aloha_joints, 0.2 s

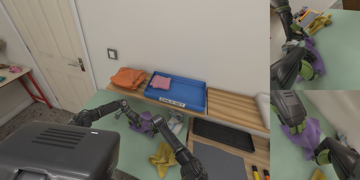R joints 54 19 -65 78 39 -76 42, 546 -67 63, -24 -4 -97, 96 17 -24, 0, tips 13 37 125, 17 51 125, 4 47 125, -13 47 122, -28 49 109. L joints 62 17 -74 44 103 -65 -80, 561 84 32, 0 0 -100, 4 100 0, 37, tips 15 -21 124, 21 -73 125, 4 -73 125, -13 -74 122, -27 -75 110. Torso joints 449. Base. Camera 28 -136 923, 69 28 -67, 37 -93 0
[1.084, 0.300, -1.284, 0.769, 1.802, -1.132, -1.389, 0.38, 0.015, -0.021, 0.124, 0.021, -0.073, 0.125, 0.004, -0.073, 0.125, -0.013, -0.074, 0.122, -0.027, -0.075, 0.110, 0.943, 0.336, -1.131, 1.368, 0.685, -1.320, 0.735, 0.00, 0.013, 0.037, 0.125, 0.017, 0.051, 0.125, 0.004, 0.047, 0.125, -0.013, 0.047, 0.122, -0.028, 0.049, 0.109, 0.449, 0.000, 0.000, 0.000]

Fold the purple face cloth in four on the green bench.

[1.078, 0.291, -1.282, 0.751, 1.802, -1.129, -1.402, 0.38, 0.015, -0.021, 0.124, 0.021, -0.073, 0.125, 0.004, -0.072, 0.125, -0.013, -0.074, 0.122, -0.027, -0.075, 0.109, 0.943, 0.336, -1.131, 1.367, 0.685, -1.320, 0.735, 0.00, 0.017, 0.061, 0.116, 0.019, 0.036, 0.120, 0.005, 0.041, 0.122, -0.013, 0.048, 0.122, -0.028, 0.049, 0.109, 0.449, 0.000, 0.000, 0.000]
